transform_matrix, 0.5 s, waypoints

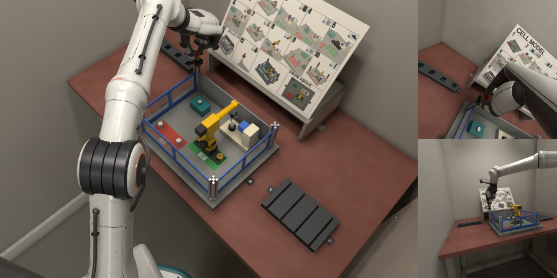R 586 553 199, 0 1 -100, 98 21 1, 1, tips 21 50 177, 22 82 178, 9 64 89, -14 61 80, -31 59 72. Base. Camera 200 -142 956, 28 45 -85, 85 -52 0
matrix: -0.213 0.977 0.004 0.586 0.977 0.213 0.015 0.553 0.014 0.007 -1.000 0.199; gripper: 0.001; thumb: 0.021 0.050 0.177; index: 0.022 0.082 0.178; middle: 0.009 0.064 0.089; ring: -0.014 0.061 0.080; little: -0.031 0.059 0.072
base: 0.000 0.000 0.000

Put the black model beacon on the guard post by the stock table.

matrix: -0.213 0.977 0.002 0.586 0.977 0.213 0.015 0.553 0.014 0.005 -1.000 0.187; gripper: 0.000; thumb: 0.023 0.066 0.172; index: 0.025 0.066 0.173; ring: -0.015 0.061 0.080; little: -0.030 0.059 0.073
base: 0.000 -0.001 0.000
